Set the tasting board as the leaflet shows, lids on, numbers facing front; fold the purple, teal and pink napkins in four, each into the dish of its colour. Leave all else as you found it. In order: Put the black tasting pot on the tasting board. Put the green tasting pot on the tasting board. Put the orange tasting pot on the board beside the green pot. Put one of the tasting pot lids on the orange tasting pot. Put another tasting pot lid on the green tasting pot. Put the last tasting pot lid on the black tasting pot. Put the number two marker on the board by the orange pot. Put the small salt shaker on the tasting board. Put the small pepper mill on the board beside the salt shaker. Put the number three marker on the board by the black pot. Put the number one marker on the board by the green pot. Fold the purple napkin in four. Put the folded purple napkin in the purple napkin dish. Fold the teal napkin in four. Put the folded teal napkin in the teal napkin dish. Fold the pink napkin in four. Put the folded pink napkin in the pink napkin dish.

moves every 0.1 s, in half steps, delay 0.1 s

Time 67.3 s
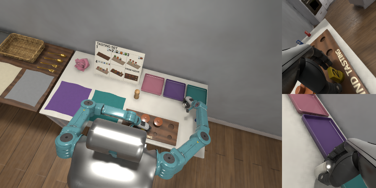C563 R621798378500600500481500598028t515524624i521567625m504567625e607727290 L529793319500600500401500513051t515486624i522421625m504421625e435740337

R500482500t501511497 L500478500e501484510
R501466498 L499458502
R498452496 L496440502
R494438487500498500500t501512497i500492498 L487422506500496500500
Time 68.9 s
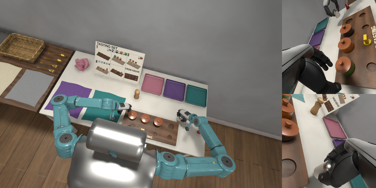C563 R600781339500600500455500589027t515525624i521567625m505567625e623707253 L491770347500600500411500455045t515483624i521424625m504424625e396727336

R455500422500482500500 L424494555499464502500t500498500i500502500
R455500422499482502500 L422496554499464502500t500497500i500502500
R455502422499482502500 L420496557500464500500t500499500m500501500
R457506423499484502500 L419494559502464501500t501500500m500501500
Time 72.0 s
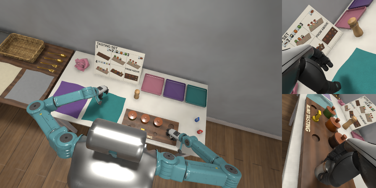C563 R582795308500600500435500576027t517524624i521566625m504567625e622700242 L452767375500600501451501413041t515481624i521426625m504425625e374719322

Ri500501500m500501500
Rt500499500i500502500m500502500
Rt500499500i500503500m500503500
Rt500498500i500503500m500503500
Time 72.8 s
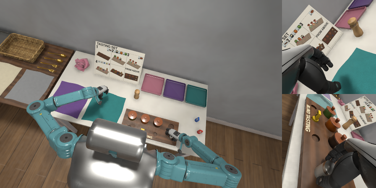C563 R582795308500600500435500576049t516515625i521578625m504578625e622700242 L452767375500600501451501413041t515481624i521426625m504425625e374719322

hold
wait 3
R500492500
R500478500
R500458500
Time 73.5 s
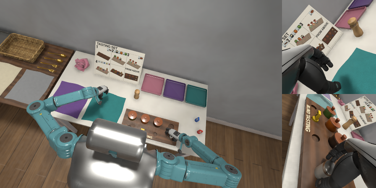C563 R582794308500600500435500576055t515512625i521581625m504582625e622700242 L452767375500600501451500413041t515481624i521426625m504425625e374719322

R499440502
R493422508
R485414521500502500500t500499500i500501500m500501500
R466434545500506500500
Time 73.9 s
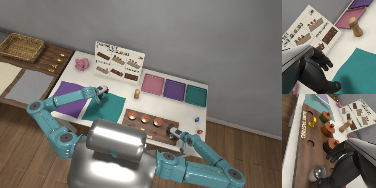C563 R581782308500600500435500576055t515512625i521581625m504582625e621694237 L452767375500600501451501413041t515481624i521426625m504425625e374719322

R450462568500508500500i500502500m500502500
R439480583499508502500t500499500
R437486586500510500500t500499500i500502500
R436490585500512500500m500501500
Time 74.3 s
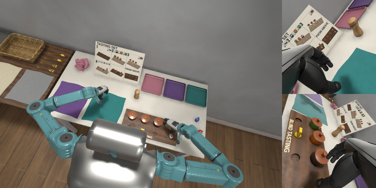C563 R572772321500600500439500579057t515511625i521583625m504583625e623700245 L452767375500600501451500413041t515481624i521426625m504425625e374719322

R436490585500512500500t500498500m500501500
R436492585502510501500i500501500
R436492585502510501500t500498500i500501500m500502500e472548602
R436490585500510500500
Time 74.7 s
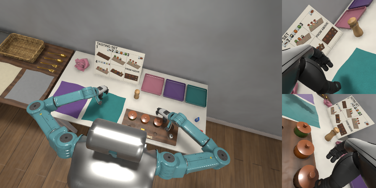C563 R558770339500600499445500584060t515509625i521584625m504584625e621715266 L452767375500600501451500413041t515481624i521426625m504425625e374719322

R436490585501510498500i500502500
R436492585503510499500t500499500
R437492583502510501500t500498500m500501500
R438490584502510501500
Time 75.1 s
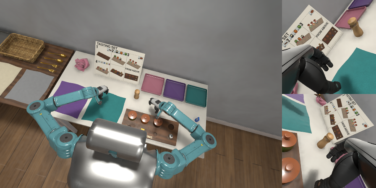C563 R545768357500600499452501587063t515508625i521586625m504586625e611723288 L452767375500600501451500413041t515481624i521426625m504425625e374719322

R436490585503510499500i500501500m500502500
R436492585501510498500
R437492583500510500500t500499500i500502500m500502500
R439492583502510501500
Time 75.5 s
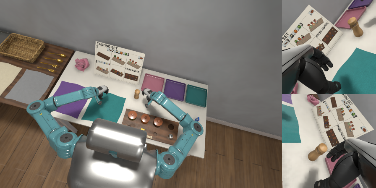C563 R531766375500600499458501591065t515507625i521587625m504587625e596725305 L452767375500600501451500413041t515481624i521426625m504425625e374719322

R442494579503508499500t500499500
R453510563503506499500
R468526546
R484530528502502501500e471504513
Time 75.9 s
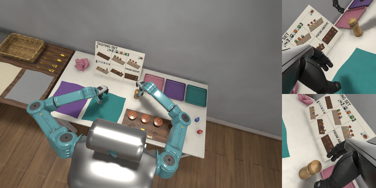C563 R519766391500600499464501593067t515506625i521588625m504588625e579725317 L452767375500600501451500413041t515481624i521426625m504425625e374719322

R492524514
R497514505
hold
hold
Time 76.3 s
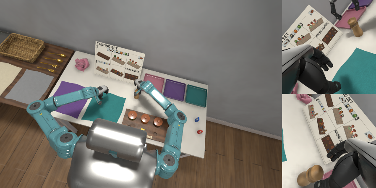C563 R516771395500600500465500594067t515506625i521588625m504588625e575726319 L452767375500600501451500413041t515481624i521426625m504425625e374719322

hold
R500506500i500499500m500499500
R500512500t500502500i500498500m500498500
R500524500t500503500i500497500m500499500
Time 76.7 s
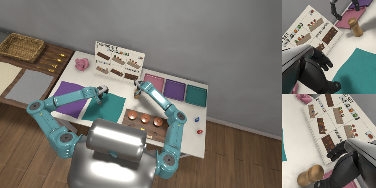C563 R516771395500600500465500594067t515506625i521588625m504588625e575726319 L452767375500600501451501413041t515481624i521426625m504425625e374719322

R497534501t500501500m500498500
R497538501t500502500i500498500
R500536500t500507500i500495500m500497500
R500528500t500499500i500499500m500500501
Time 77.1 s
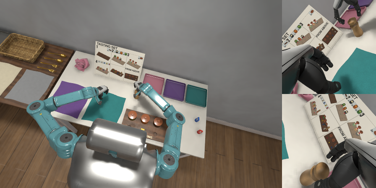C563 R516778395500600500465500594062t515508625i521585625m504586625e574729318 L452767375500600501451501413041t515481624i521426625m504425625e374719322

R500518500t500505500i500495500m500497500
R497508501t500499500i500501500m500498500
R498504499m500498500
hold
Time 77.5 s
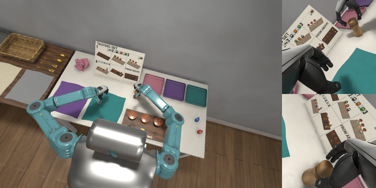C563 R516782395500600500465500594056t515511625i521582625m504583625e573731318 L452767375500600501451501413041t515481624i521426625m504425625e374719322

Rt500502500i500497500m500497500
Rt500504500i500495500m500495500
Ri500495500m500495500
Rt500504500i500495500m500495500
Rt500504500i500495500m500495500
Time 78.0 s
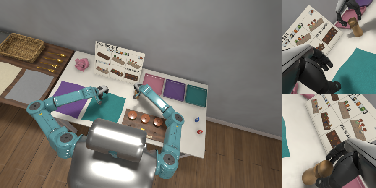C563 R516782395500600500465500594051t515514625i521579625m504579625e573731317 L452767375500600501451501413041t515481624i521426625m504425625e374719322

Rt500504500i500495500m500495500
Rt500504500i500495500m500495500
Rt500504500i500495500m500495500
Rt500505500i500495500m500495500
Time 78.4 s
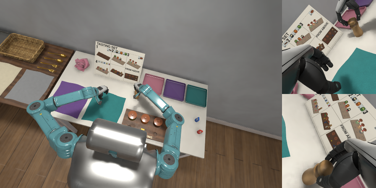C563 R516782395500600500465500594041t516518625i521573625m504573625e573731317 L452767375500600501451501413041t515481624i521426625m504425625e374719322

Rt500505500i499500500m500495500
Rt500504499i500498499m500499499
Rt500511498i500494499m500497499
Rt501517496i500488498m500495498
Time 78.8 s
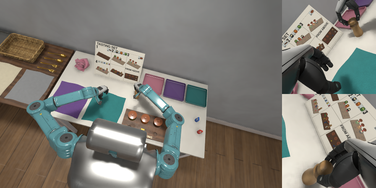C563 R516782395500600500465500594036t516520625i521572625m504570626e573731318 L452767375500600501451501413041t515481624i521426625m504425625e374719322

Rt501519496i499488498m500493498
Rt501519496i499487497m500492498
hold
R500494500
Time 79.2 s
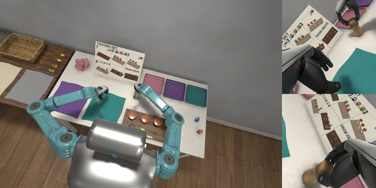C563 R516782395500600500465500594034t515521625i521570626m504570625e573731317 L452767375500600501451501413041t515481624i521426625m504425625e374719322

R503486499
R504468498
R505448496
R522440487
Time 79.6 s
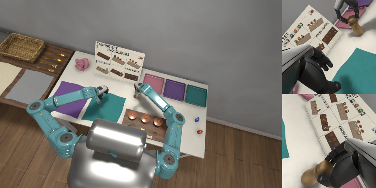C563 R516778394500600500465500594034t515521625i521570626m504570626e574730318 L452767375500600501451500413041t515481624i521426625m504425625e374719322

R545448475500498500500e553474485
R567466461
R584482452500496500500
R592496447 L500500500
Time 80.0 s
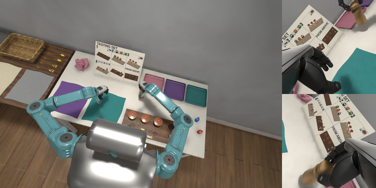C563 R527768388500600500464499593034t515521625i521570626m504570626e584725314 L452767375500600501451501413041t515481624i521426625m504425625e374719322

R594498447498496499500
R594500447498496499500
R594498447
R594500447499496502500e565476425
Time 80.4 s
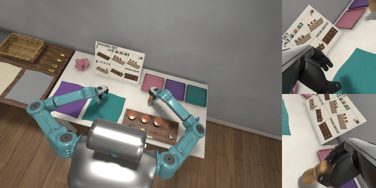C563 R547768377500600500461500592034t515521625i521570625m504570626e601725301 L452767375500600501451501413041t515481624i521426625m504425625e374719322

R593498448
R593498446498496499500
R593498446498496499500
R590498442
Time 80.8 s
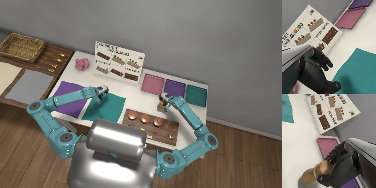C563 R567767366500600500459500591034t515521625i521570625m504570626e614720284 L452767375500600501451501413041t515481624i521426625m504425625e374719322

R583500435500498500500
R569500422
R553502410498498499500
R535502402
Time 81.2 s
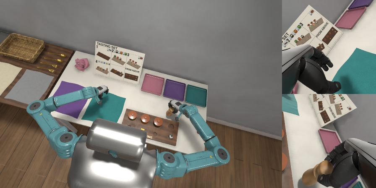C563 R583767351500600501457499590034t515521625i521570625m503570626e621713266 L452767375500600501451501413041t515481624i521426625m504425625e374719322

R518504399
R508510412
R504522435499500502500
R504528463
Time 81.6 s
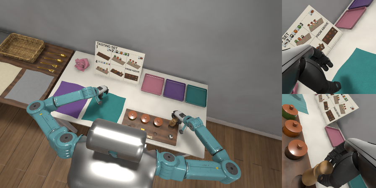C563 R587769332501600501457500590034t515521625i521570625m503570626e623701247 L452767375500600501451501413041t515481624i521426625m504425625e374719322

R502528485
R499518497
R498508499
R500502500
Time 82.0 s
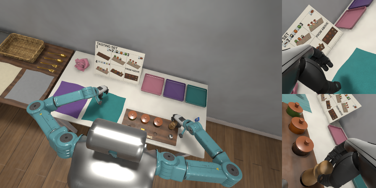C563 R587774328500600500457500590034t515521625i521570625m503570626e623699245 L452767375500600501451500413041t515481624i521426625m504425625e374719322

hold
hold
R499504502
R499508502
R499512502
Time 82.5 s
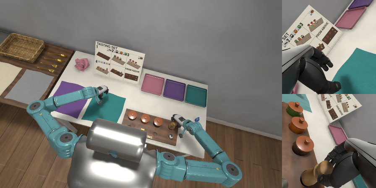C563 R587774329500600500457500590034t515521625i521570625m503570626e623700245 L452767375500600501451501413041t515481624i521426625m504425625e374719322

R499512502
R499510502
R500510500
R500510500
